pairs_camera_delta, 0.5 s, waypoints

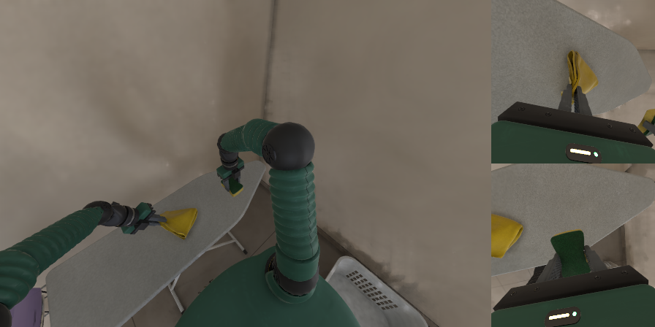R -61 99 781, 0 66 75, 74 -51 44, 52. L -364 250 722, 30 39 87, 67 -74 10, 8. Base. Head -43 49. Camera 841, 0 -66 -75

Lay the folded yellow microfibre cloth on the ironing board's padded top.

R: position x=-94 y=+54 z=-22 rotation rx=+0.0 ry=-0.2 rz=+0.1 grip=-1 | L: position x=-66 y=+77 z=-5 rotation rx=-0.3 ry=-0.1 rz=+0.1 grip=-4 | base forward=+0 left=+0 turn_left=+0.0
